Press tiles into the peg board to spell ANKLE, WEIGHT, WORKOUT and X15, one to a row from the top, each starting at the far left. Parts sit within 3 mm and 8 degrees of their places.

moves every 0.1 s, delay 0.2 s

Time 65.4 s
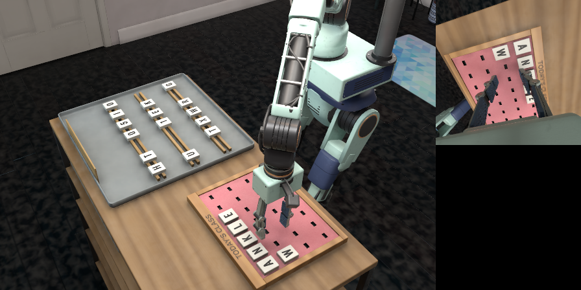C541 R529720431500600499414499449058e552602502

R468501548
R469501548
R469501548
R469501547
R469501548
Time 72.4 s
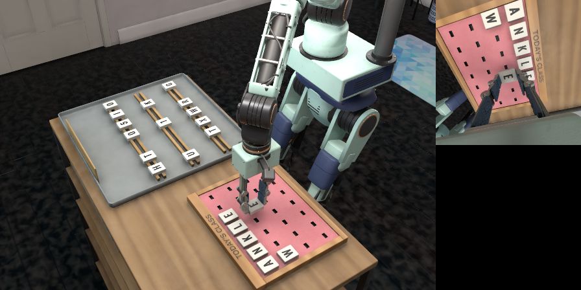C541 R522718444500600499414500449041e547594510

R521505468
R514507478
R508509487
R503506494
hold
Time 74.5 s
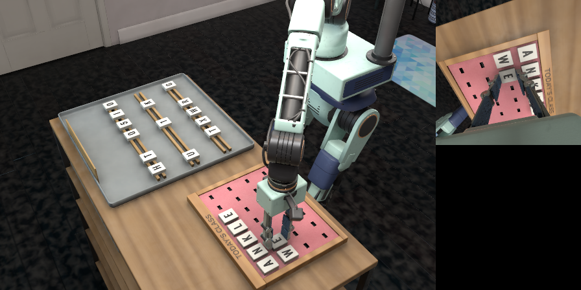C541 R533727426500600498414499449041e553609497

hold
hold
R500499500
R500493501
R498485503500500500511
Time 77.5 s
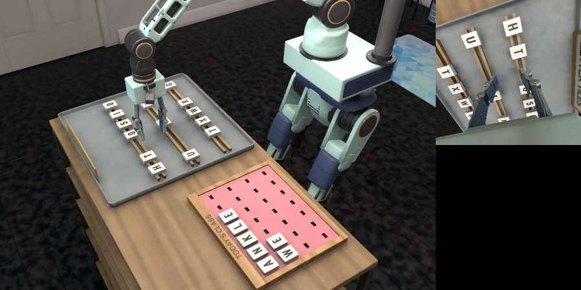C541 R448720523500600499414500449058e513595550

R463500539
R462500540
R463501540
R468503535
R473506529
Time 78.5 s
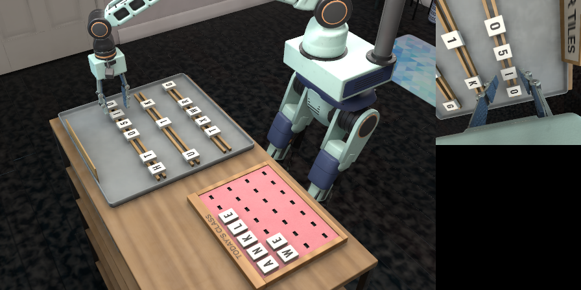C541 R417723556500600499414500449058e497618568

hold
hold
R500508499
R499515499
R499514499
R500507499
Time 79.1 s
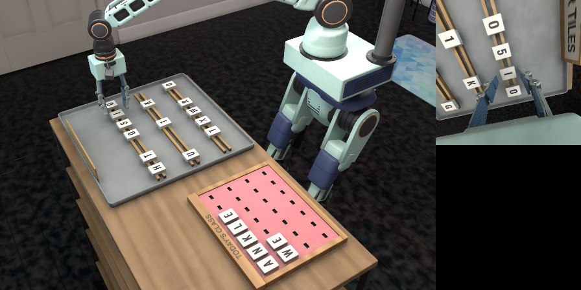C541 R417724557500600499414499449058e497619568

hold
hold
hold
R500500500500500500472
hold
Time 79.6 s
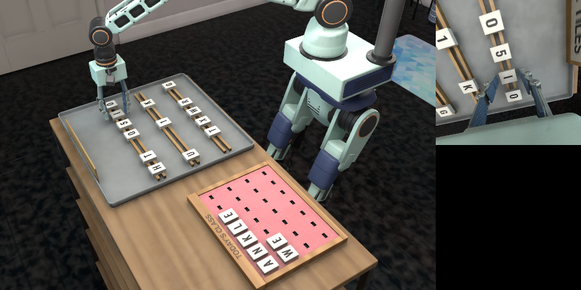C541 R417728556500600499414499449058e496621567

hold
hold
hold
hold
R500499500
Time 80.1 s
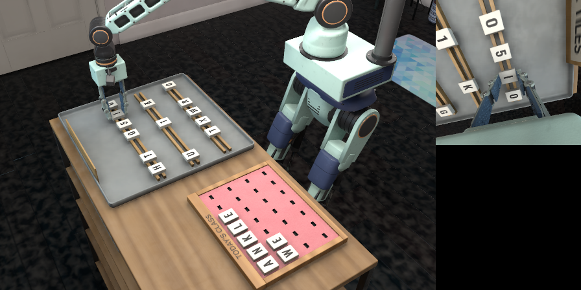C541 R417728556500600499414499449041e496621567

R500492500
R501483498
R509477490
R518477480
R529484470
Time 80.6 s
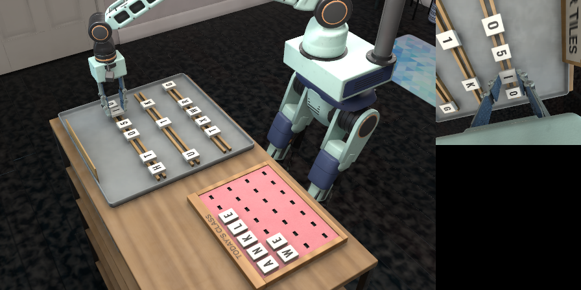C541 R417724556499600499414499449041e497619567

R536493463
R539498457e518474476
R539499455e518478474
R539499456
R538499459
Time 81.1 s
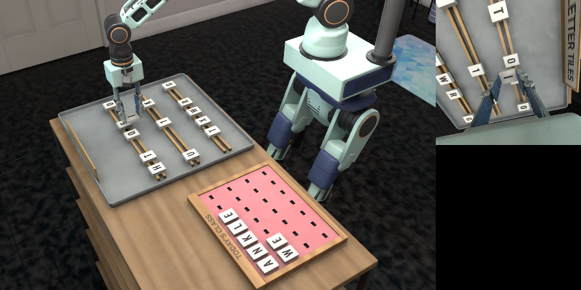C541 R434718536499600499414499449041e506602559

R539499459
R539500460
R538500461
R538499462
R537499461
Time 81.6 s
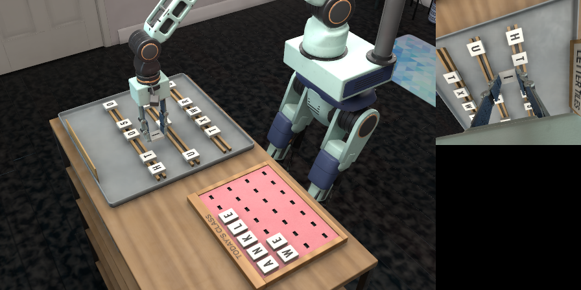C541 R455718513499600499414499449041e515593547

R538501460
R538501458
R538500459
R538499460
R538499461
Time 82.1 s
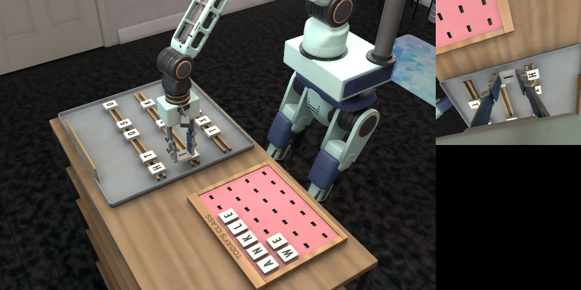C541 R476718491499600499414499449041e525589536

R537500461
R536500460e519503477
R537501459
R538500459
R538500460
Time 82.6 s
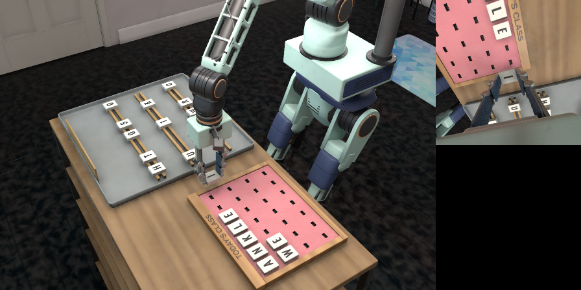C541 R496718469500600499414499449041e534589524

R540500459
R541501458
R540501459
R534504464
R526507472
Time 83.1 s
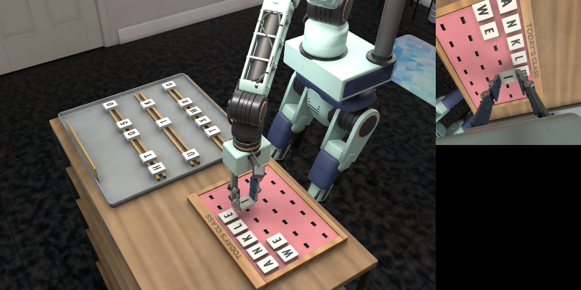C541 R517718446500600500414499449041e545594511

R517508481
R510507489
R505505495
hold
hold
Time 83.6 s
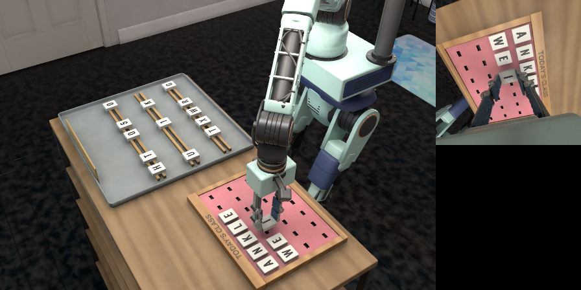C541 R528721435500600499414499449041e551600503

hold
hold
R500507501
R500512501
R500513501
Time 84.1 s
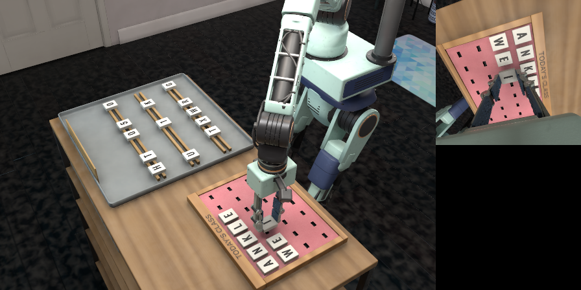C541 R528722435500600499414499449041e551601503

R500510501
R500508501
R500508501
R500506501
hold
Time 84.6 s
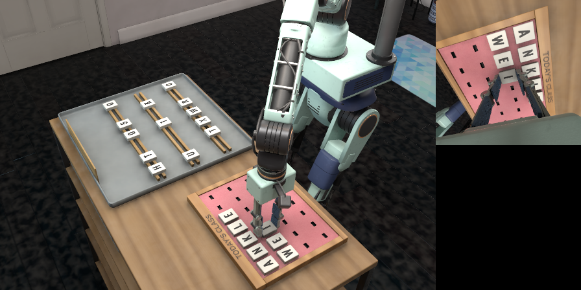C541 R528728435500600499414499449041e550603501

hold
R500502501
R500501500500500500514
R500501500500500500506
hold
hold
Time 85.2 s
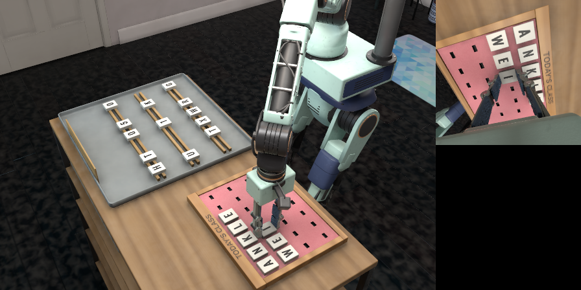C541 R528728435500600499414500449044e550604501

R500498500
R500492500
R499485503500500500511
R494481514
R488481527
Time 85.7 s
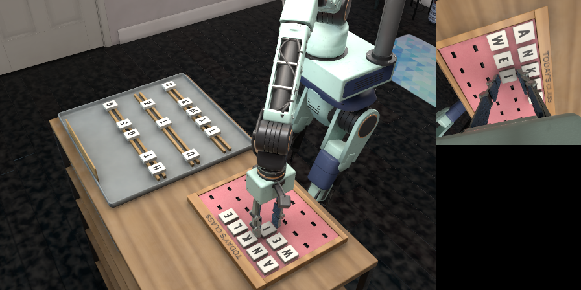C541 R528726435500600499414499449047e550603502

R482487540
R478495548e493476524
R476499552e492479525
R476500552e489482526
R477499551e488484526
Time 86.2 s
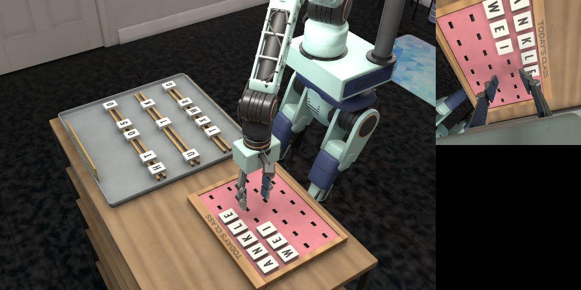C541 R520720455500600499414499449058e547591512

R477499551e488485526
R476499550
R476500549
R476500550
R477500550
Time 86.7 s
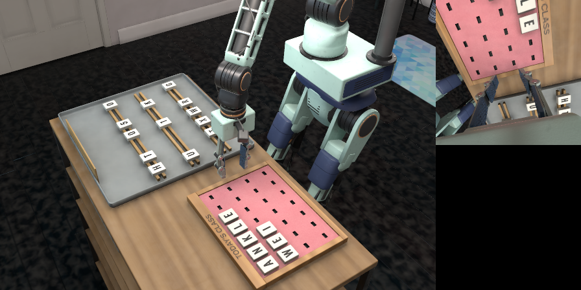C541 R507719482500600498414499449058e541582527

R476500550
R477501550
R477500550
R477500552
R478500552
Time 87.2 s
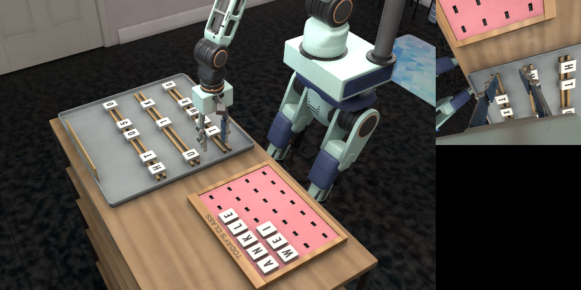C541 R495719510500600499414499449058e535578542

R478499550
R477499550
R477500550
R476501551
R476501550
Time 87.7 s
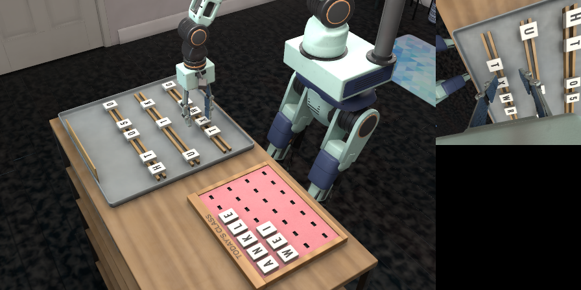C541 R483719538500600499414499449058e529577558

R477501551e491505523
R478501550
R477500549
R476500549
R475501551
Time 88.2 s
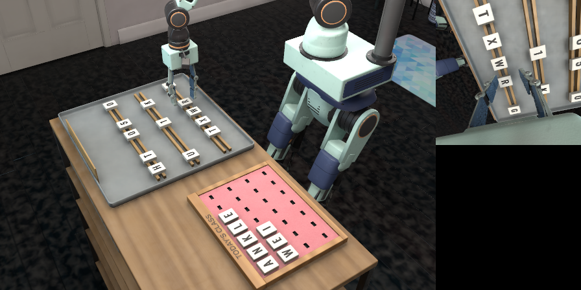C541 R470720565500600499414500449058e524579572

R477503550
R480505544
R484506537
R490507525
R494508514
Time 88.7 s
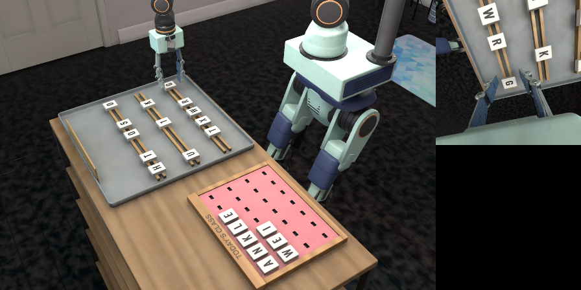C541 R459721591501600499414500449058e519585587

R497506505
hold
R501500500
hold
hold
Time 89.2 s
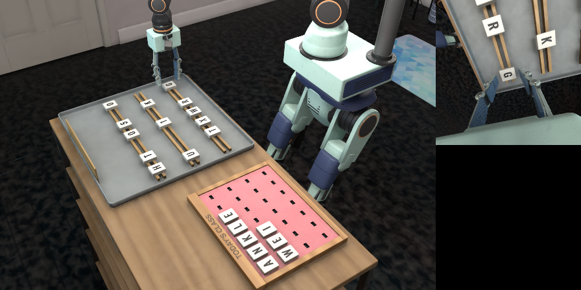C541 R456724597500600499414500449058e516589591

hold
R501507500
R501513500
R501512500
R500506500
hold
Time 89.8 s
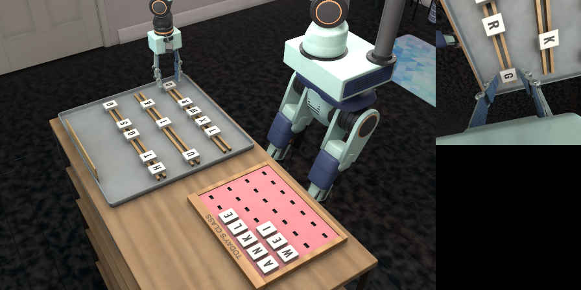C541 R457727597500600499414500449058e515590591

hold
R500500500500500500472
hold
hold
hold
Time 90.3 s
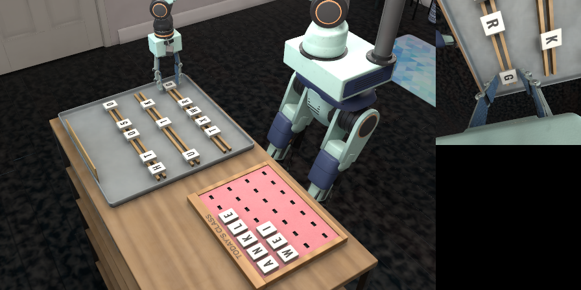C541 R457728597500600499414500449056e514591591

hold
hold
R500499500
R500492500
R502484497
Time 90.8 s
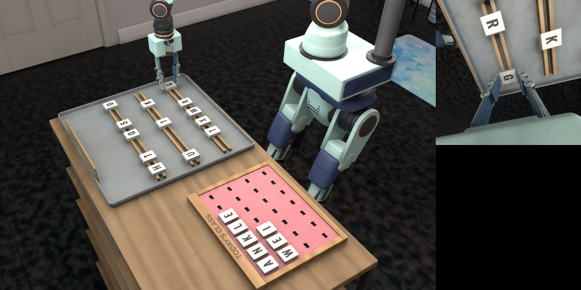C541 R457728597500600499414500449041e514591591

R506478487
R511478474
R517485460
R521494452
R522498448
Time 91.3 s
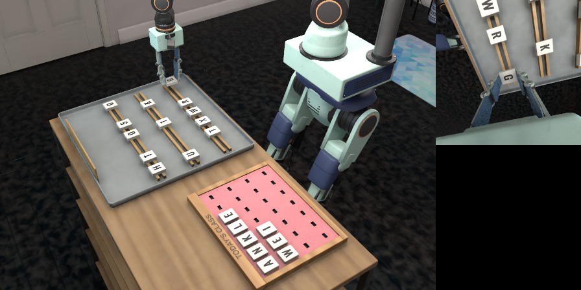C541 R459720591500600499414499449041e520585588

R522499449e510490471
R524499449e510491470
R525500449
R524500450
R523500450
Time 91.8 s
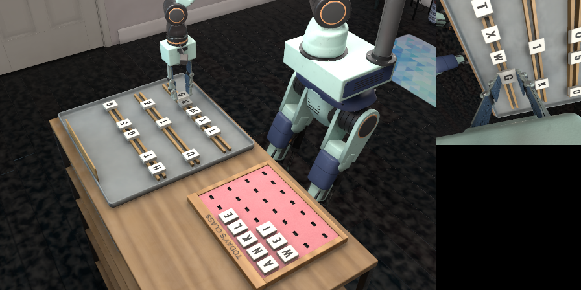C541 R471718564500600499414500449041e525578572

R522500449
R522500449
R522500449
R522500450
R522499449
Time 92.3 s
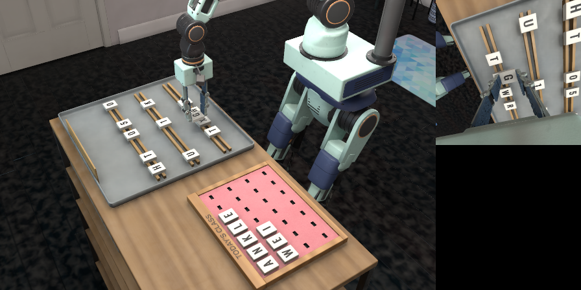C541 R483718536500600499414500449041e530576557

R522499448
R522500448
R523501447
R523501447
R523501447
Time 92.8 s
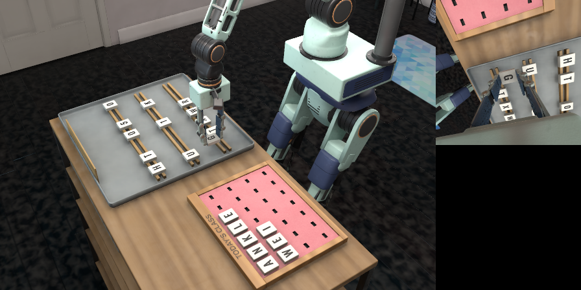C541 R495718508500600500414500449041e535577543

R523501447e513509470
R523501449
R523501449
R523501449
R523501449
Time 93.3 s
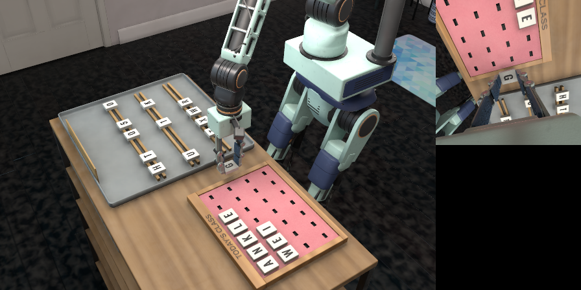C541 R508718479500600500414500449041e541582527

R523501451
R521503456
R517505463
R511507475
R506508486
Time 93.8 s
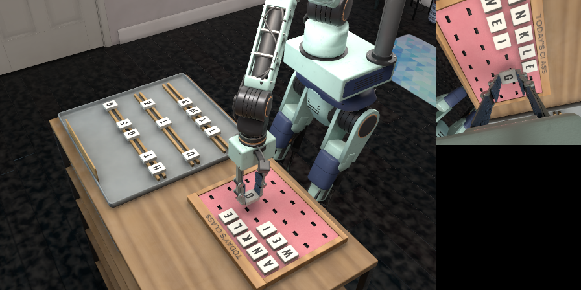C541 R520719452500600500414500449041e546591512

R502505494
hold
R500500500
R500500500
hold
